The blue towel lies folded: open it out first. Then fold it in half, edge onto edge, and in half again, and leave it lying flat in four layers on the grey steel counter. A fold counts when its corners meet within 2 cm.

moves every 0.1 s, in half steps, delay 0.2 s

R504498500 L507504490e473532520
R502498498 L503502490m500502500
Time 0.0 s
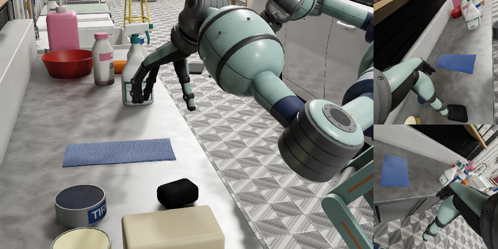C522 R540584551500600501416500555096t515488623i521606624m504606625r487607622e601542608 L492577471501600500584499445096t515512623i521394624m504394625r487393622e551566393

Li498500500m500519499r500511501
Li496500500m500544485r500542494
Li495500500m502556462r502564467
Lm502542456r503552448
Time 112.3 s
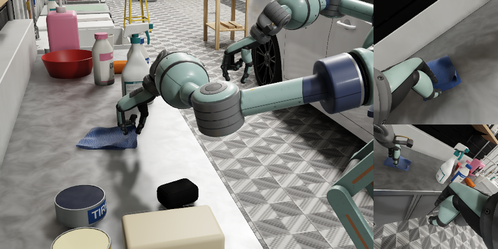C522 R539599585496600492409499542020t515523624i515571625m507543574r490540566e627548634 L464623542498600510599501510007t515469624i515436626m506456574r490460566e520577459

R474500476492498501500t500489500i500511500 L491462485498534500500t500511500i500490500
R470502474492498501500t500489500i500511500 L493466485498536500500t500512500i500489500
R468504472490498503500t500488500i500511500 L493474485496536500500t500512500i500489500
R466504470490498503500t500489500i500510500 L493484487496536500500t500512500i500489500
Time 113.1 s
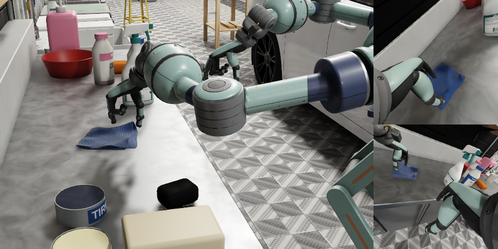C522 R525601575493598479408502539052t514501624i515593625m507544574r490540566e618552629 L460614538502600505593500464042t515492624i515415625m506456574r490460566e520573449

R441510452486498503500 L495498488496536500500
R441510452486496505500 L495498488498536500500e495496520
R439510452488496505500 L495498490498536500500
R439512450488498503500 L495496488496536500500
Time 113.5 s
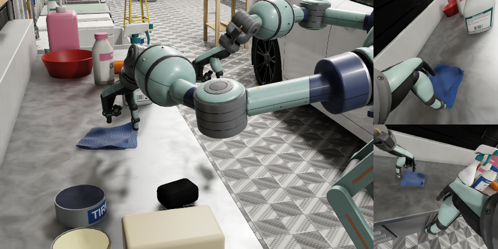C522 R512603565492595470407504537053t515500624i515593625m507544574r490540566e608556621 L458614535503600502580499440053t515500624i515407625m506456574r490460566e520572446

R439514450486498503500 L497498490496536500500
R441518452486498505500 L497498490496536500500
R443518454488498505500 L497500490496538500500
R445520454490498503500 L499500490496538500500
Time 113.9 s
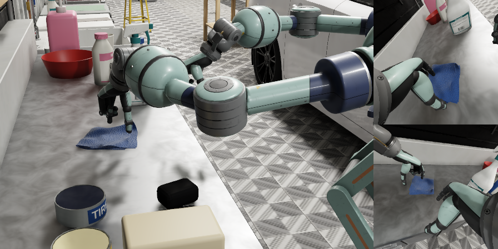C522 R496606553491591459406506534053t515500624i515593625m507544574r490540566e596562609 L456614533503600498559497419053t515500624i515406625m506456574r490460566e520571446

R447528454490498503500 L499502490496536500500
R449538454490500503500 L499504490498534500500
R455542459492500503500 L499508492498532500500
R462540463494500502500 L501510492496530500500
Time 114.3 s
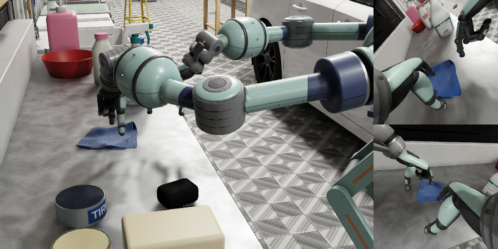C522 R484613544490587452406507532053t515500624i515593625m507544574r490540566e588567595 L455615531502600495535495407053t515500624i515406625m506456574r490460566e519572450

R482526477 L504504496498520500500
R499508490500500502500 L504500496
hold
hold
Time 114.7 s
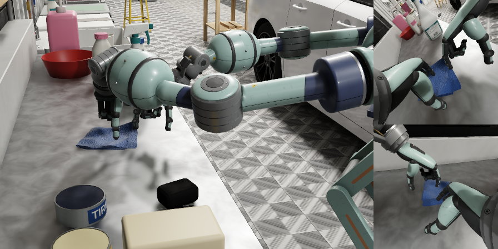C522 R477619539490586450405507532053t515500624i515593625m507544574r490540566e585571586 L454616530502600494521494402053t515500624i515406625m506456574r490460566e519572454

hold
hold
R504498498
L502498498
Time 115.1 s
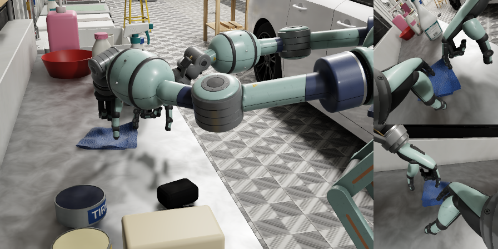C522 R477619539489586450405507532053t515500624i515593625m507544574r490540566e585571586 L454616530502600494521494402053t515500624i515406625m506456574r490460566e519572454

R506496498
hold
hold
hold
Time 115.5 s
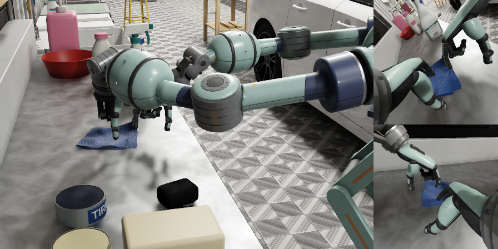C522 R477619539489586450405507532053t515500624i515593625m507544574r490540566e585571585 L454616530502600494521493403053t515500624i515406625m506456574r490460566e519572454

R508498476498500500500 L478498476497498512500
R509500458496500502500 L451498457495494522500
R509504453 L441498452492492528500
R509508460498500502500 L445502460492492530500
R508514476 L453510477492494524500
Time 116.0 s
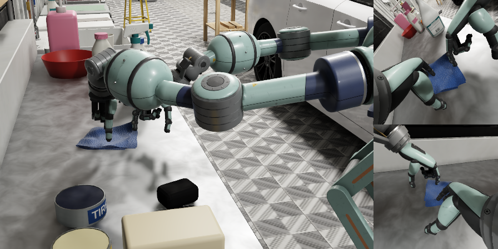C522 R477619534489585448405507531053t515500624i515593625m507544574r490540566e584572582 L446616525492599491525493403053t515500624i515406625m506456574r490460566e519572453

R509520491498500500500 L465522488495496516500
R508522499 L482528497497498510500
R508522499 L498532498
R508518499 L504526496e499504542
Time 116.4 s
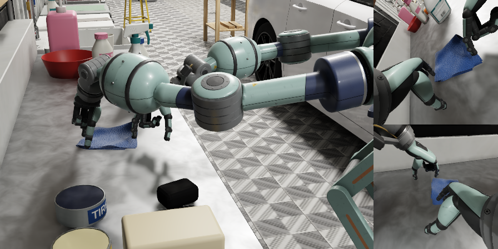C522 R477622530489584447405507531053t515500624i515593625m507544574r490540566e584574580 L436619520479597486529493405053t515500624i515406625m506456574r490460566e519572455

R508512499 L508518497e499504540
R510506499 L506504496
R510504499500500500500 L508506499
Ri500500501 Li500501500
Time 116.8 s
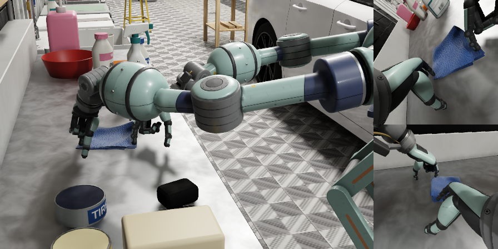C522 R477626530488584447405506531053t515500624i515593625m507544574r490540566e584576579 L435625520477596486530493405053t515500624i515406625m506456574r490460566e519574455

hold
Ri499499501 L506502496
hold
hold
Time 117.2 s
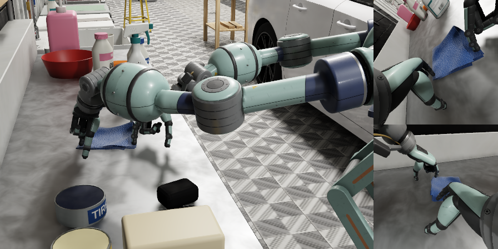C522 R477626530488584447405506531054t515500624i516594626m507544574r490540566e584576580 L435625520477596486530494405053t515500624i514407625m506456574r490460566e519574455

L510502497
R508504499 L516502497i501500501
Ri498499499 L520502497
L522502499i502501501
Ri498498499 L522502499
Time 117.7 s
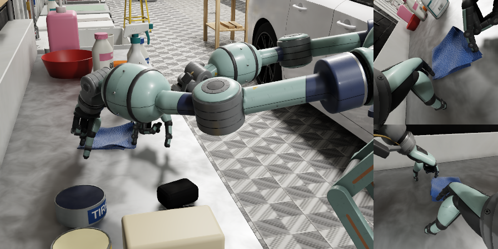C522 R477626530487584447405506531054t515500624i516594626m507544574r490540566e584576580 L436625520477596486530494405054t515500624i514406625m506456574r490460566e520575453

L520504497i502502500
L516504499i502502500
hold
hold
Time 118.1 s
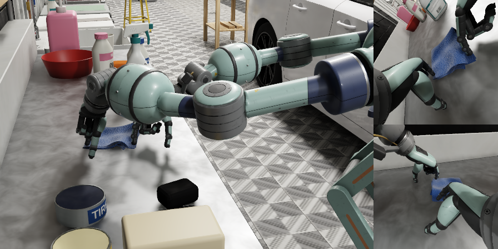C522 R477626529487584447405505531054t515500624i515594625m507544574r490540566e584576580 L439625521477596486530494405053t515500624i515406626m506456574r490460566e520575450

hold
Ri498498501
hold
R512502501
R518504501i499497500
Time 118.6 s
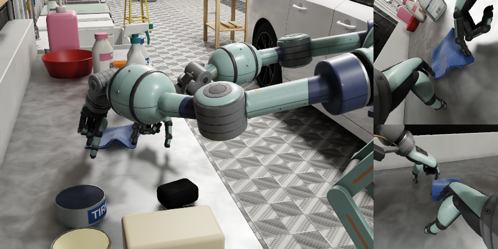C522 R477626529487584447405505531054t515500624i515594625m507544574r490540566e584576580 L440625521477596486530494405053t515500624i515407625m506456574r490460566e520575449

R524504500
R528502500
R532502500 L512504497
R536504500 L524504498i501501500
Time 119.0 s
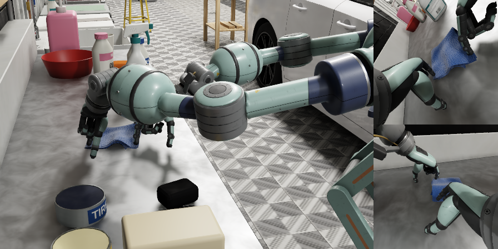C522 R480626529487584447405505531053t515500624i515593625m507544574r490540566e585576584 L440625521477596487530494405053t515500624i515407625m506456574r490460566e520575449

R538504499500502498500 L532504498
R538504499 L536504498
R530504500 L528504498
Ri499498501
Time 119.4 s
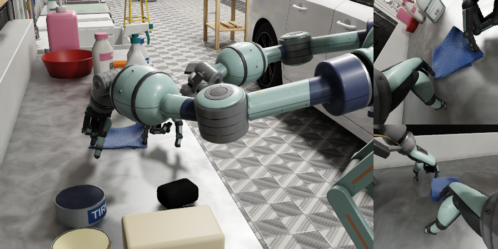C522 R486626530487584447405505532053t515500624i515593625m507544574r490540566e588576591 L444625521477596486530494405053t515500624i515407625m506456574r490460566e521575444

R508496499 L506496498
R506482498 L504480498
R498474494i499498500 L508472495
R489472483i500500499 L515472489i499500500
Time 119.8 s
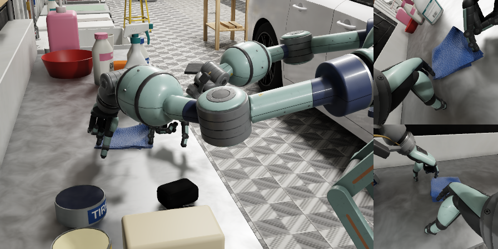C522 R488626530487584447405506532053t515500624i514592626m507544574r490540566e588576592 L446625521477596486530493405053t515500624i516407625m506456574r490460566e521575443

R482482473i501502499 L519482481i499499500
R472490464 L522492477
R476496470 L519498481
R491498483500500500500 L511498489
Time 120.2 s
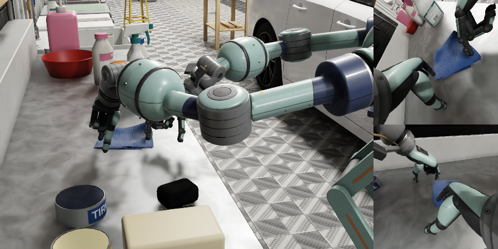C522 R484622526488584447405506532053t515500624i514592625m507544574r490540566e585573585 L449620518477596486530493405053t515500624i515407625m506456574r490460566e522574439

hold
hold
hold
hold
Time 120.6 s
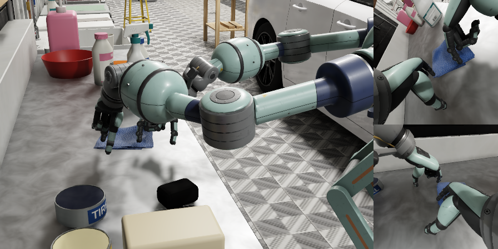C522 R481622523488584447405507532053t515500624i515593625m507544574r490540566e584573582 L450620516477596486530493405053t515500624i515407625m506456574r490460566e523574437

hold
L504498498
R508498499 L506498498
hold
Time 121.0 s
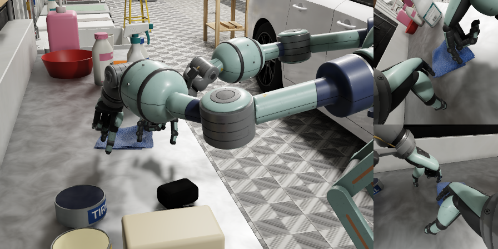C522 R481621523488584447405507532053t515500624i515593625m507544574r490540566e584573582 L450620516477596486530493405053t515500624i515407625m506456574r490460566e522574437

hold
hold
R506508496 L506506496e494502524
R506516496 L509514493
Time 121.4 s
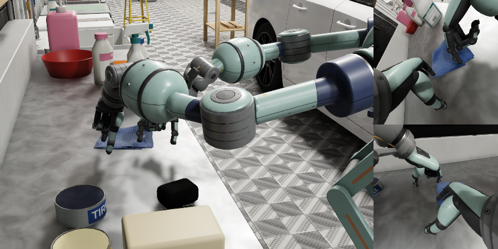C522 R481622523488584447405507532053t515500624i515593625m507544574r490540566e584573582 L451620516477596486530493405053t515500624i515407625m506456574r490460566e523574437

R508520497 L506518494
R508518499 L504518496
R506516500 L504514498
R504510500 L502510498
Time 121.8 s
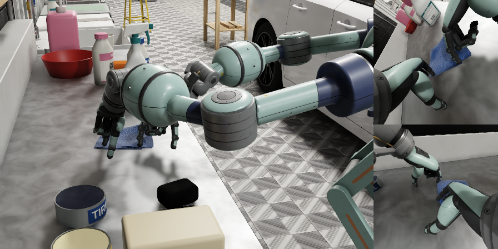C522 R482625523488584447405507532053t515500624i515593625m507544574r490540566e584575581 L451624515477596486530493405053t515500624i515407625m506456574r490460566e523574435

R506504498
L502506498
R506504498 L502506498
hold
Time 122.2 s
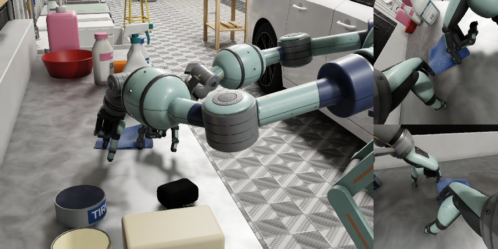C522 R481627523487584447405506532053t515500624i515593625m507544574r490540566e584576581 L451625516477596486530494405053t515500624i515406625m506456574r490460566e523575435

hold
L496504498
L490504497
L486504497
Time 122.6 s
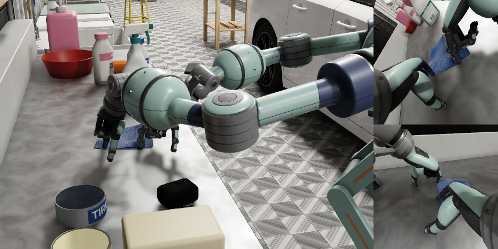C522 R481627523487584447405506532053t515500624i516593625m507544574r490540566e584576581 L451625516477596487530494405053t515500624i515407625m506456574r490460566e523575436

Ri499500501 L482504497
L482504497
Ri498500500 L484504497i501501500
Ri498499500 L490504495
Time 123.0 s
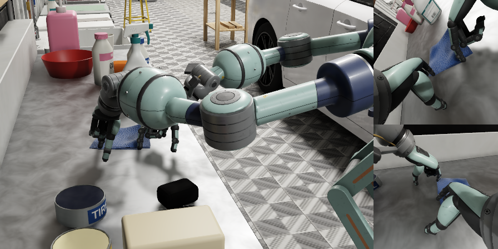C522 R481627523487584447405505532054t515500624i516594626m507544574r490540566e584576581 L447625516477596487529494405053t515500624i515406625m506456574r490460566e522575439

L496504496
hold
hold
Ri499498500
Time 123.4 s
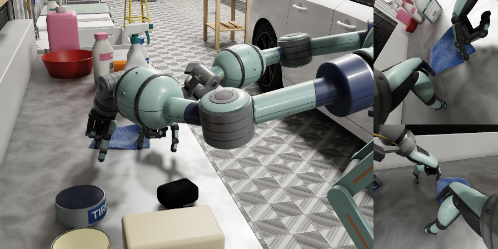C522 R481627523487584447405505532054t515500624i515594626m507544574r490540566e584576581 L446625515477596487529494405053t515500624i516407625m506456574r490460566e522575440

R506502500 Li499501501
R506490500i498498499
R506478500
R511472509
R519476521i501501500
R524484532
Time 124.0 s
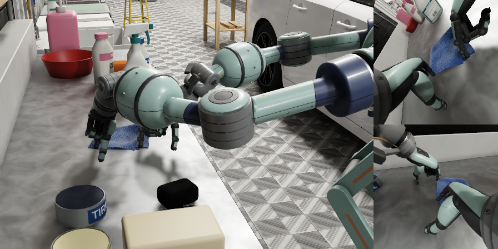C522 R482624523488584447405506532053t515500624i513592625m507544574r490540566e584574582 L446625516477596487529494405053t515500624i514407626m506456574r490460566e522575440

R524492534
R518496523 Li501501500
hold
hold
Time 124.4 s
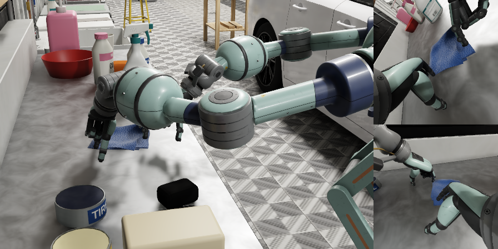C522 R485621530488584447405506532053t515500624i514593625m507544574r490540566e587573590 L446625516477596487530494405053t515500624i514407626m506456574r490460566e522575440

hold
R497500488 L504494498i501501500
R489502479 L504484498
R488504473 L506484498
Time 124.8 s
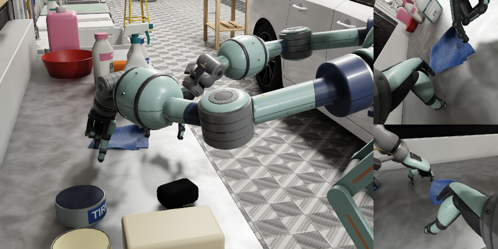C522 R486621530488584447405507532053t515500624i515593625m507544574r490540566e587573590 L446625515477596487530494405053t515500624i515406626m506456574r490460566e522575440

R488504473 L512490495i500499500
R492506475 L520496493
R495510482 L524498494
R499514490 L518502495
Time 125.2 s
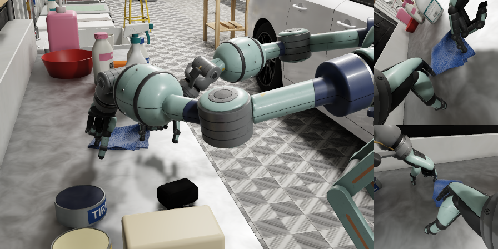C522 R482622525488584447405507532053t515500624i515593625m507544574r490540566e584573582 L447623515477596486530493405053t515500624i515407626m506456574r490460566e522574438

R502516494 L510508499
R506516498 L506512498
R506512498 L504510498
L504506498
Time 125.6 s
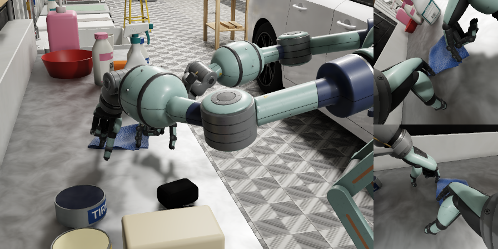C522 R480625523488584447405507532053t515500624i515593625m507544574r490540566e584575580 L449624514477596486530493405053t515500624i515406626m506456574r490460566e523575436

R508504499
L502504498
hold
hold
